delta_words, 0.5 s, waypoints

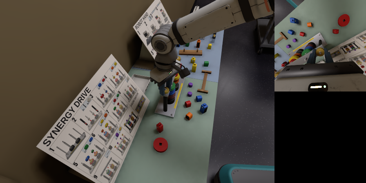R 53 485 444, 0 100 0, -76 0 -65, 27. Camera 638, -9 73 67, 99 12 0

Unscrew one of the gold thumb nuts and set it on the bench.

R up 1 cw 7 open 10
